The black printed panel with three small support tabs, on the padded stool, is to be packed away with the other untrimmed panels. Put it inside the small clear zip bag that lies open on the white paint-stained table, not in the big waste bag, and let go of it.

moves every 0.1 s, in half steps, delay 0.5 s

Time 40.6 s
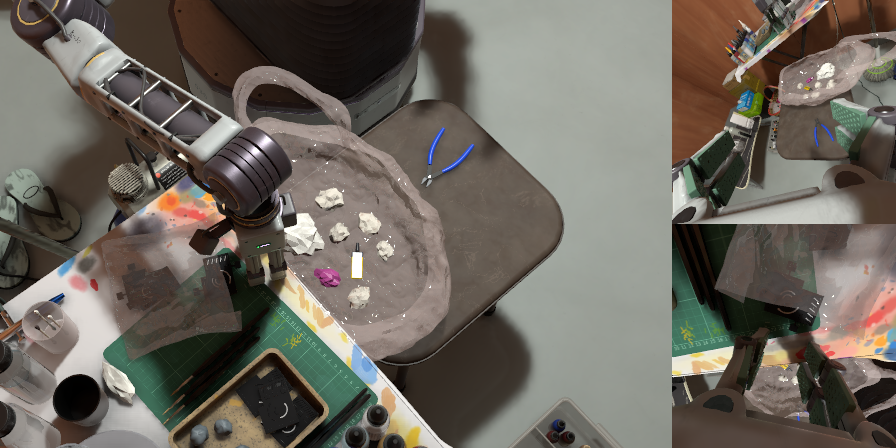C566 R477748351499600499470501595028e409716421 L562731462477552417422541547112e573780572

hold
R488496499
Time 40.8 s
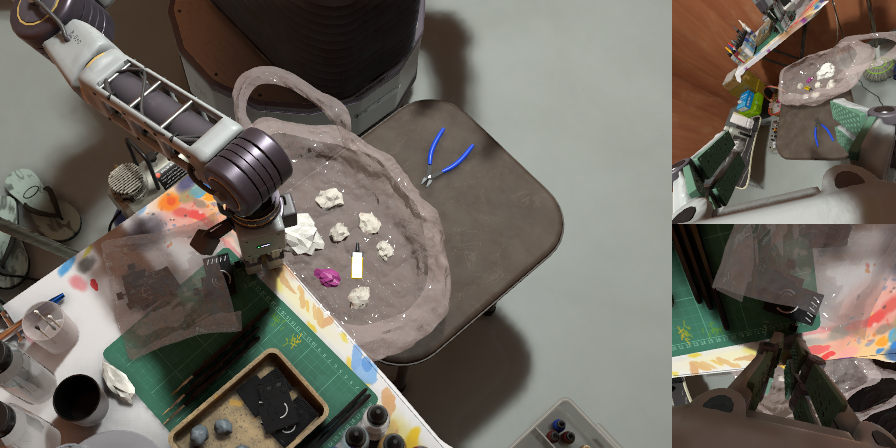C566 R477748351499600499470501595005e409716421 L562731462477552417422541547112e573780572

R475496494
R465496492
R468498493
R480496496
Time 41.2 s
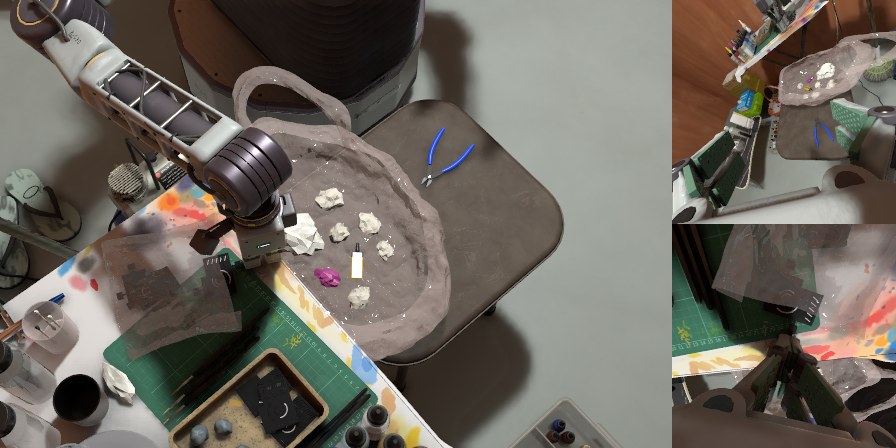C566 R477748351499600499470501595000e409716421 L562731462477552417422541547112e573780572

hold
hold
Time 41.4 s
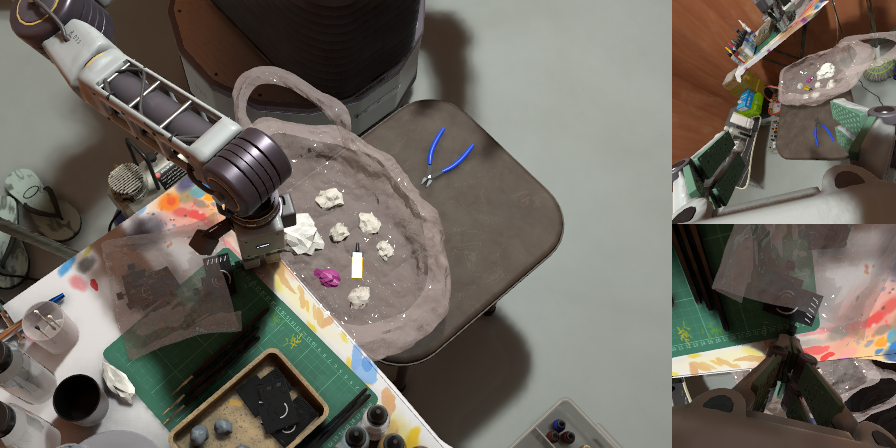C566 R475748351499600499470501595000e408715422 L562731462477552417422541547112e573780572

hold
hold
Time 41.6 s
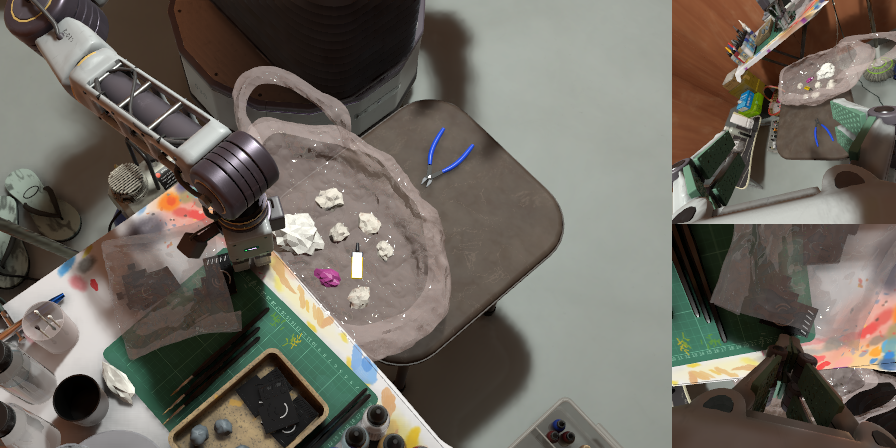C566 R471748349499600499470501595000e406715422 L562731462477552417422541547112e573780572

R510496506
R520494508
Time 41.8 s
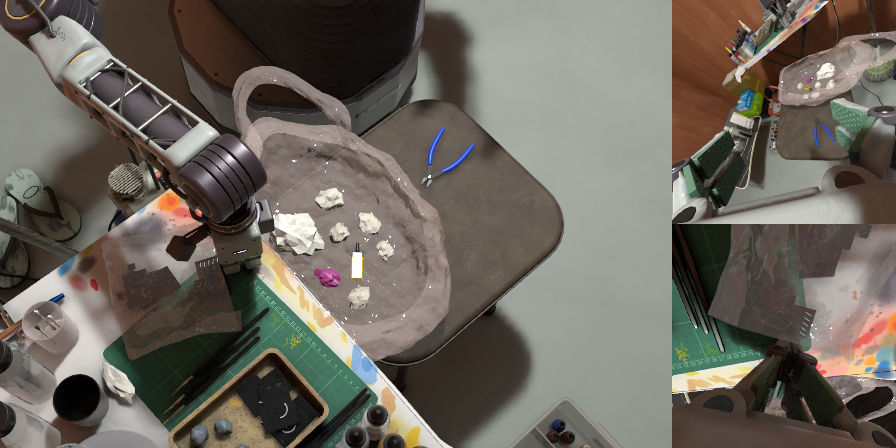C566 R470748349499600499470501595000e405715422 L562731462477552417422541547112e573780572

R522496509
R517498507
R509502505
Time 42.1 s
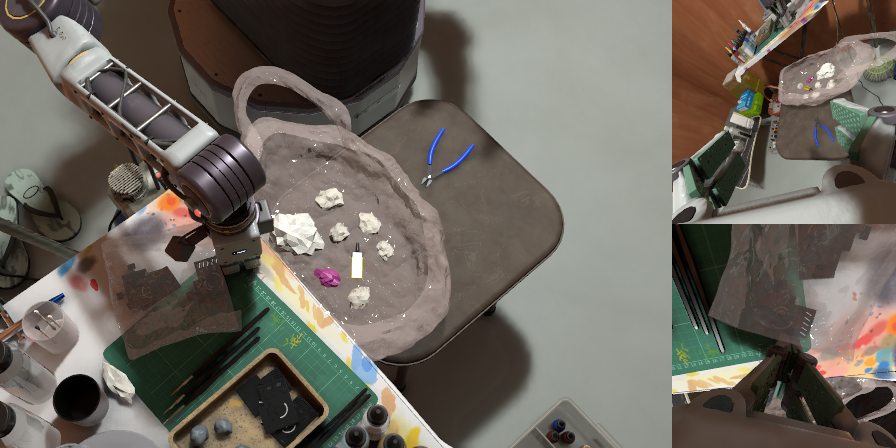C566 R470748349499600499470501595000e405715422 L562731462477552417422541547112e573780572

R502504504
hold
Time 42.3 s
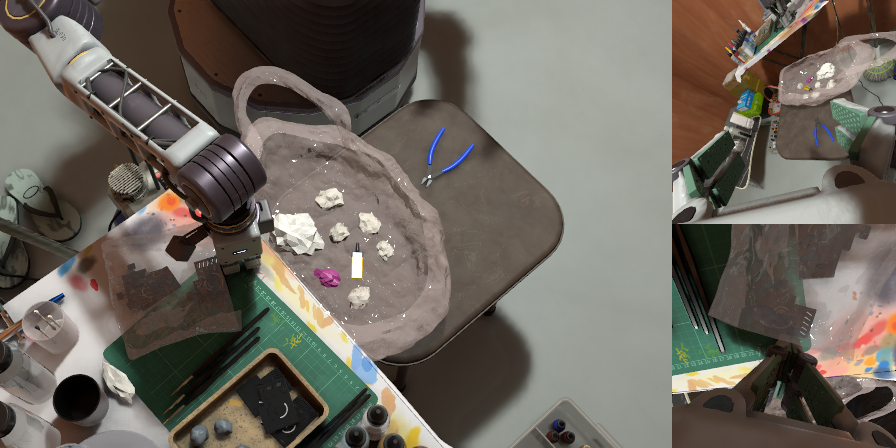C566 R471748349499600499470501595000e407715422 L562731462477552417422541547112e573780572

hold
R499496507
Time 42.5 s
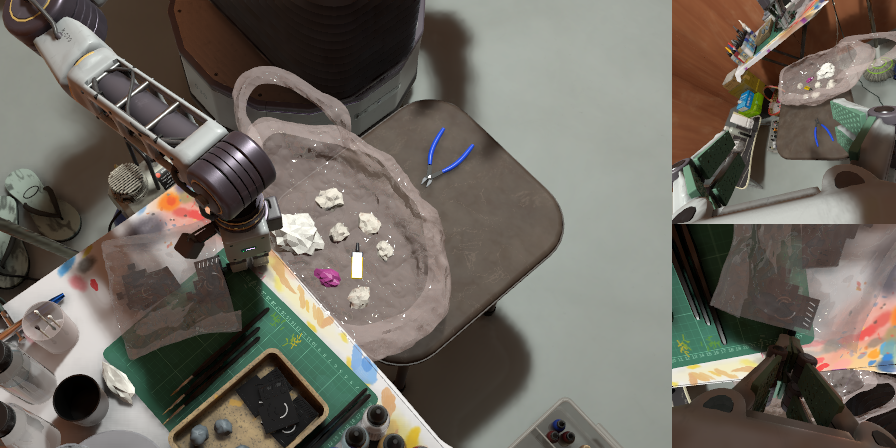C566 R473748350499600499470501595000e407715422 L562731462477552417422541547112e573780572

R495494512
R488494508
